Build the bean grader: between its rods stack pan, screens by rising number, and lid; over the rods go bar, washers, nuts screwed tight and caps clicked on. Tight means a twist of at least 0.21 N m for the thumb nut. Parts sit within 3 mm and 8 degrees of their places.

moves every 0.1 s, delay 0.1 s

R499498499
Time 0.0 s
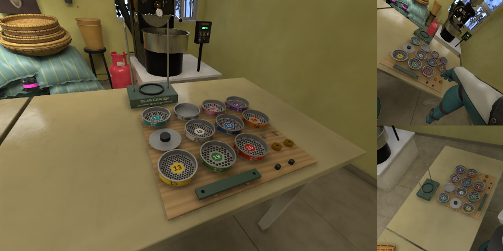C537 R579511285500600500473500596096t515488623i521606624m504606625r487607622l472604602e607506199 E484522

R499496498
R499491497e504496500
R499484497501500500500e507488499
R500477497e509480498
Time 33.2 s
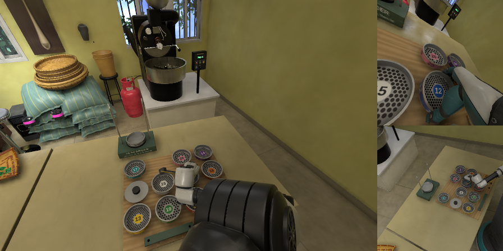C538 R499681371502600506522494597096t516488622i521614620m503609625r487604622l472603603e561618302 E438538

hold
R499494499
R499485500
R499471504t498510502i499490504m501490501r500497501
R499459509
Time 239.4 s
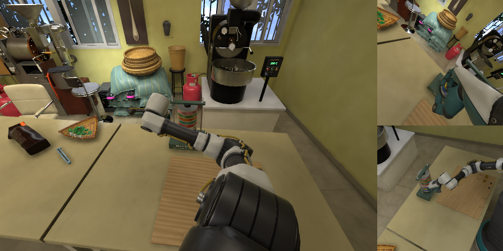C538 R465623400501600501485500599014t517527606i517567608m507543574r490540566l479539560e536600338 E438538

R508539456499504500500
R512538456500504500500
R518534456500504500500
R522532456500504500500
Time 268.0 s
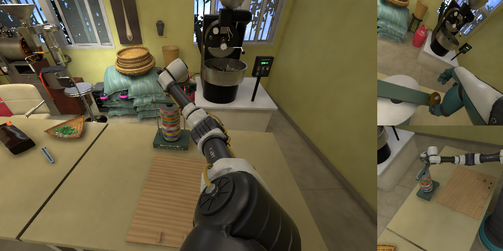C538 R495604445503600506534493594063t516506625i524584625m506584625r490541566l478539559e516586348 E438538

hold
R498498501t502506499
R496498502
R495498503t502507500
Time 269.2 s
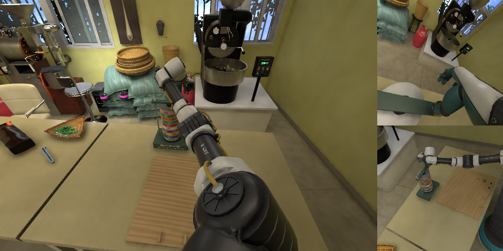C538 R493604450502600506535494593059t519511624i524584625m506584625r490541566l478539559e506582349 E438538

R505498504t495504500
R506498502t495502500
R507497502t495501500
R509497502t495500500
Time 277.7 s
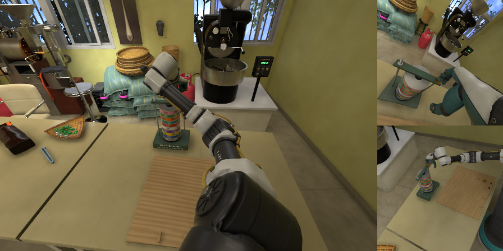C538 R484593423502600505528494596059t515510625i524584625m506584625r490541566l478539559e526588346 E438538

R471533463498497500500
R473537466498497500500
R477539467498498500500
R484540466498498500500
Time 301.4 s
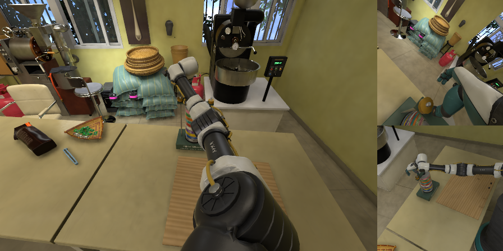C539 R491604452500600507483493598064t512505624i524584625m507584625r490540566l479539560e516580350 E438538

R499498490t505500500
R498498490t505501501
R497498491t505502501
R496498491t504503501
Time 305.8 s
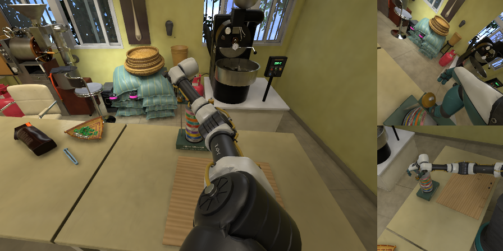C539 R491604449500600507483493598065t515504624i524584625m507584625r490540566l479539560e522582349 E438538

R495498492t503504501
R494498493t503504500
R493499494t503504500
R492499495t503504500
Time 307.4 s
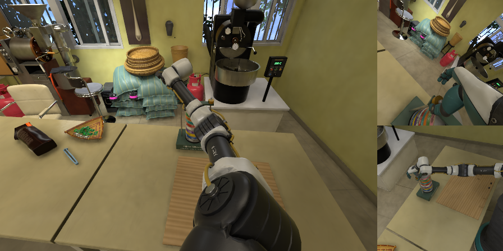C538 R485604447499600507483493598061t517508624i524584625m507584625r490540566l479539560e519584349 E438538

R496498505t499507500
R497498505
R498498505t497506500
R499498505
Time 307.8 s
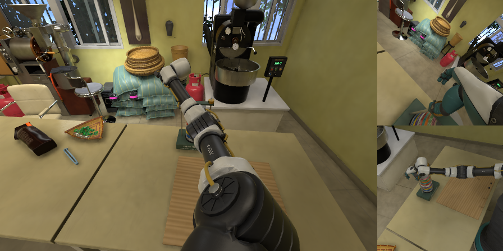C538 R483605450499600507483493598058t519511625i524584625m507584625r490540566l479539560e513583349 E438538

R500498505t496504500
R502498505t495502500
R504498504t495501500
R504498503t495498500
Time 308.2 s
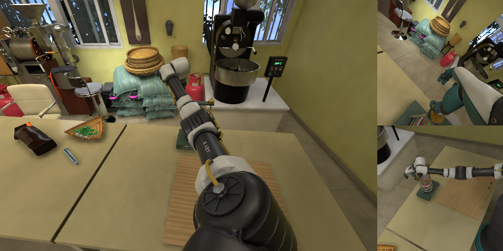C539 R483605452499600507484493598054t517515625i524584625m507584625r490540566l479539560e508580349 E438538

R505498502t495497500
R507498502t495496499
R508498502t494496499
R509498501t494495499
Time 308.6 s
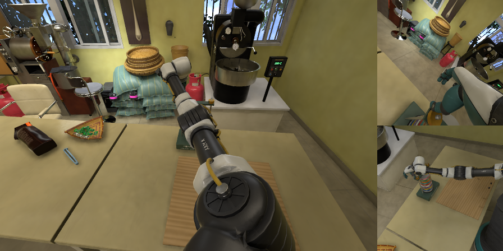C539 R484605455499600507484493598055t517514625i524584625m507584625r490540566l479539560e506577350 E438538

R510498499t494494499
R511498498t493493499
R511498496t493492500
R509498495t494491500
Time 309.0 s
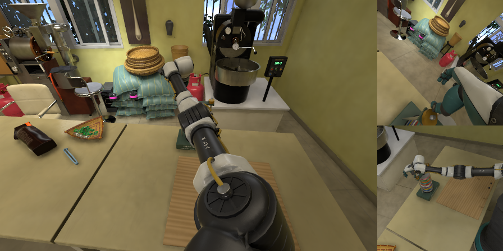C539 R487604456499600507484493598055t514514624i524584625m507584625r490540566l479539560e506575350 E438538

R508498493t497490500
R507499492t499490500
R507499492t501491500
R505499491t502491500
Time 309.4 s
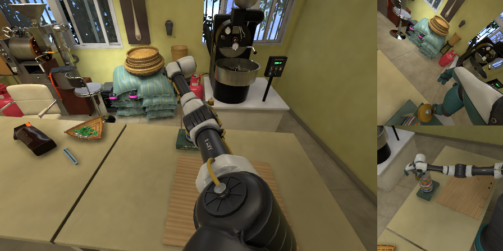C539 R489604455500600507483493598059t510511624i524584625m507584625r490540566l479539560e509577350 E438538

R504499490t504493500
R503499490t505494500
R502498490t506496500
R502498490
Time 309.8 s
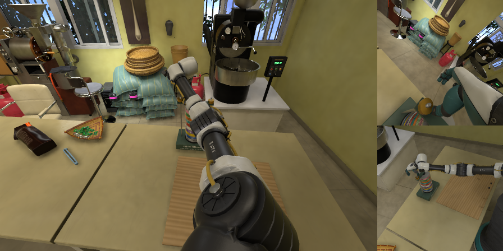C539 R491604452500600507483493598064t511506624i524584625m507584625r490540566l479539560e515580350 E438538

R500498490t505499500
R499498490t506500500
R498497490
R497498490t506501500
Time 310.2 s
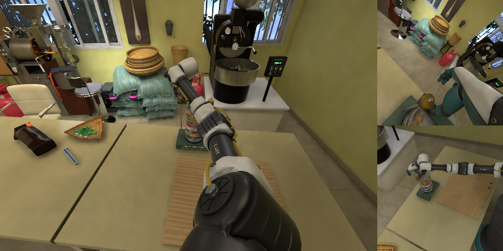C539 R491605450500600507483493598064t513506624i524584625m507584625r490540566l479539560e521582349 E438538

R496498491t505501500
R495498492t505502500
R494498494t505503500
R493498495
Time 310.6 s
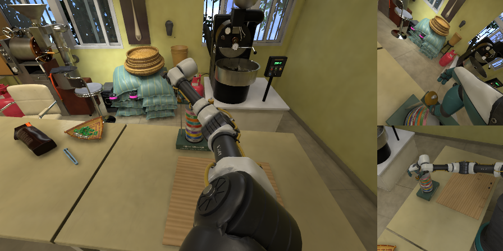C539 R490604447500600507483493598063t515506624i524584625m507584625r490540566l479539560e524583348 E438538

R492498496t504504500
R492498497t502505500
R493499498t500505500
R493499499
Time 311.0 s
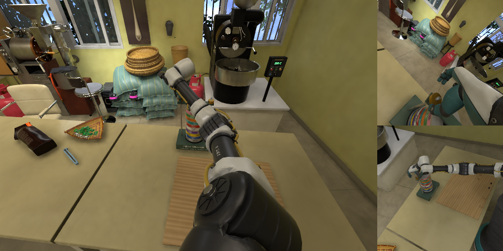C538 R487604446499600507483493598063t518507624i524584625m507584625r490540566l479539560e523584348 E438538

R493498500t499506500
R494498501
R494498502
R495499504t500507500
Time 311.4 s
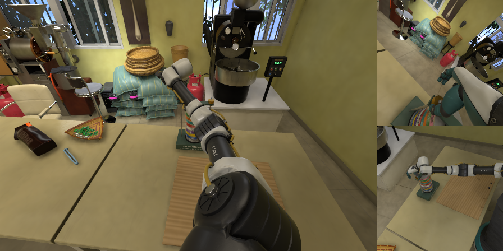C538 R485604447499600507483493598062t516507624i524584625m507584625r490540566l479539560e519584349 E438538

R496499505t499507500
R497498505
R498498505t498507500
R500498506
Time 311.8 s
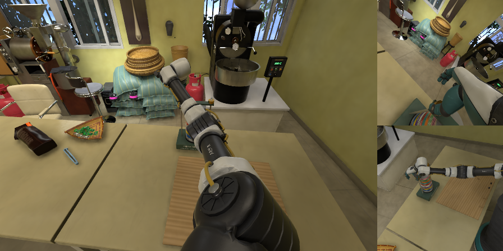C538 R483604449499600507483493598061t517509624i524584625m507584625r490540566l479539560e513583349 E438538

R501498506t497506500
R502498505
R503498504t496504500
R504498504t495502500
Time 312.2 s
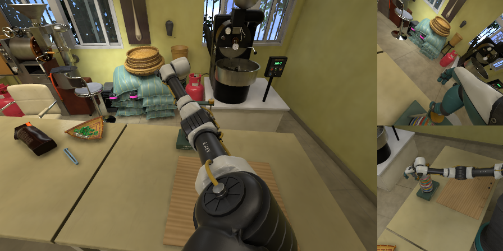C539 R483605452499600507484493598056t518513624i524584625m507584625r490540566l479539560e508580350 E438538

R505498503
R507498502t494499500
R508498501t494497500
R509498501t494496500
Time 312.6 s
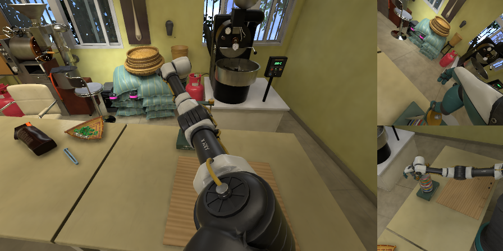C539 R484605454499600507484493598054t517515625i524584625m507584625r490540566l479539560e506576350 E438538

R509498500t495495500
R509498498t495494499
R509498496t496493499
R509498495t496492499
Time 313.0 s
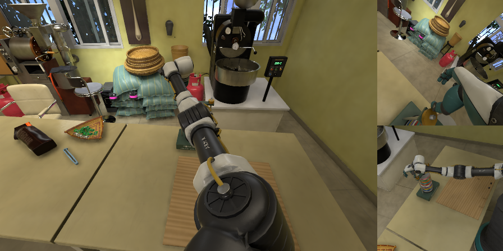C539 R487604456499600507484493598055t514515624i524584625m507584625r490540566l479539560e506575350 E438538

R509498494t497491499
R508498492t498490500
R507499492t500490500
R506499491t501491500
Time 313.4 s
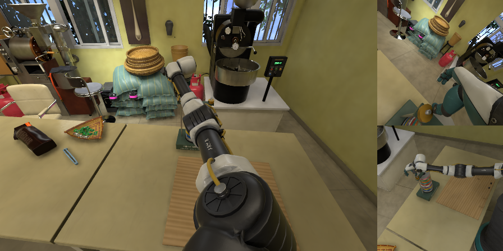C539 R489604455500600507483493598057t511512624i524584625m507584625r490540566l479539560e509577350 E438538

R505499490t503492500
R503499490t504494500
R502499490t505495500
R501498490t505498500
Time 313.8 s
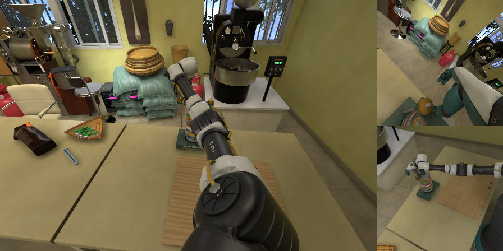C539 R491605452500600507483493598065t511505624i524584625m507584625r490540566l479539560e515580350 E438538

R500498490t505500500
R499498491t504502500
R498498491t504503500
R497498491
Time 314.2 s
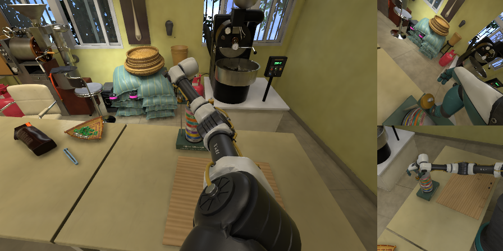C539 R491604450500600507483493598065t514505624i524584625m507584625r490540566l479539560e521582349 E438538

R496498491t504503501
R494498492t505503501
R493498493
R493498494
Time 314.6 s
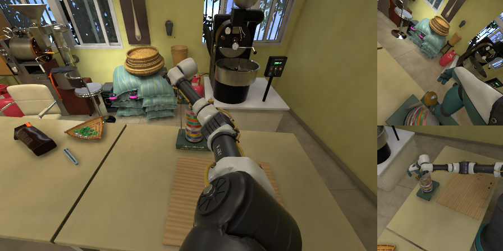C539 R490604448500600507483493598062t514507624i524584625m507584625r490540566l479539560e524583348 E438538

R493498495t505503500
R495498497t504504500
hold
R499498499t503505500
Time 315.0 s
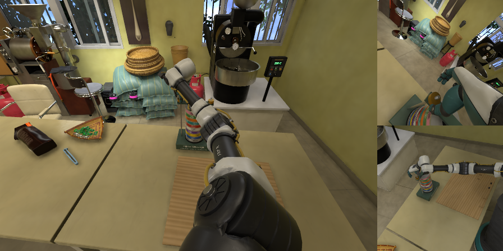C539 R488604446499600507483493598062t516507624i524584625m507584625r490540566l479539560e524583348 E438538

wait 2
Rt502506500
hold
R497498499
R494498499t501507500
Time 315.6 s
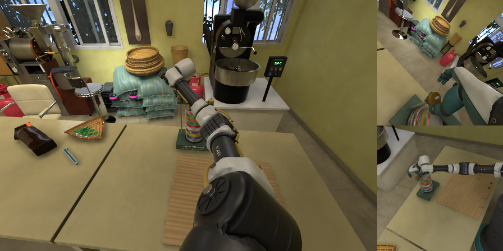C538 R488604446499600507483493598062t516507624i524584625m507584625r490540566l479539560e523583348 E438538

R492498500
R492498501
R493498502t501508500
R494498503
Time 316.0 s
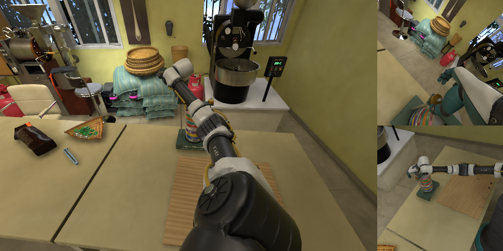C538 R485604447499600507483493598062t516508624i524584625m507584625r490540566l479539560e520584349 E438538

R495498504
R496498505t500508500
R497498506
R497498506t499508500
